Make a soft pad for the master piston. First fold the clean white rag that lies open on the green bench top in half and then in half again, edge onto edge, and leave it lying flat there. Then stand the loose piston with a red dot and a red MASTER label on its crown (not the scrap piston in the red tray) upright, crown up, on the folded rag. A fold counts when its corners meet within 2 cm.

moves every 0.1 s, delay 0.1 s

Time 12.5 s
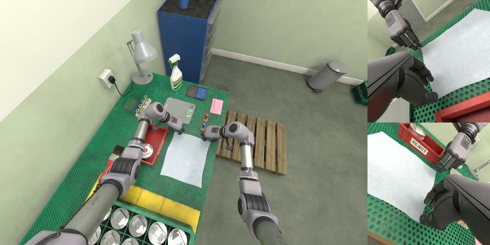C564 R538693316500600499406500534025t515527625i522567626m505567625r489540566l473538559e565642233 L489693330500600499402500520025t515473625i522434625m505433625r489460566l473462559e445630264 E506563

R501511501 L500511500
R500506500 L500506500
R500504500 L500504500
Li500499500
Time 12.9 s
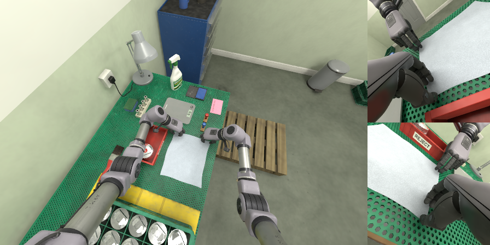C564 R538698316500600500406500534024t515527625i522567625m505566625r489540566l473538559e564641233 L489698330500600500402500520025t515473625i522434625m505434625r489460566l473462559e446629266 E506563

Lt499500500
hold
Rt499500500
Rt499502500i500499500m500499500 Lt499499500
R500503500t499505500i500496500m500496500 L500503499t499495500i500503500m500504500
R499501500t500506500i500495500m500495500 L502501498
R498501500 L503501498t499494500i500504500m500505500
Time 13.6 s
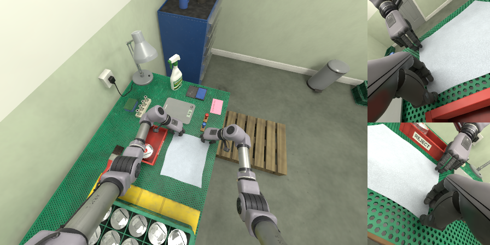C564 R538698316500600500406500534024t515527625i522566625m505565625r489540566l473538559e564641234 L489698330500600500402500520025t516473625i522434625m505434625r489460566l473462559e446629266 E506563

R497501500t500507500i499494500m500495500 L503502498t499493499i500504500m500505500
R498501500t500506500i499494500m500495500 L503502498t500493499i500504500m500505500
R498501500i499494500m500495500 L504502498t500492499i500504500m500505500
R497502500t500508499i499493499m500495500 L503501498i500504500m500505500
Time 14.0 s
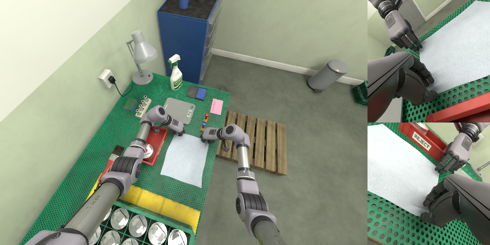C564 R537698317500600500406500534012t515532625i522560626m505559625r489540566l473538559e563641234 L490698330500600500402500520015t515469625i522439625m505439625r489460566l473462559e446630265 E506563

R497502500t500507499i499493499m500495500 L503501498t500495500i500504500m500505500
R498502500i499494499m500495500 L503501498t500496500i500504500m500505500
R497502500t500507499i499494499m500495500 L502501498t500496500i500504500m500505500
Rt500506500i499494499m500495500 Lt500494500i500504500m500505500
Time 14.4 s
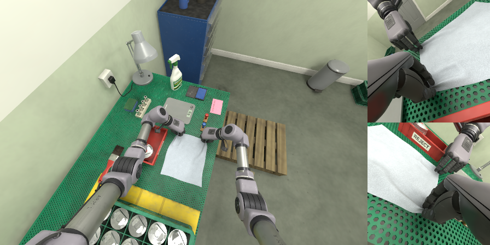C564 R535698317500600500406500534000t515539625i521554626m505553625r489540566l473538559e562641234 L492698329500600500402500520004t515464625i521444625m505445625r489460566l473462559e447630265 E506563

R499501499t500502500i499494499m500494500 Lt500494500i500504500m500505500
R498498496t500506498i500495499m500497499 L499497496t500493500i500505500m500505500
R498493492501500500500t502524491i499487495m500489494r500500498l500500498 L498493492501500499500t500493499i499506499m500501499
R496486487t505538482i498481491m500483489r500500497 L497486487t500497499i499507499
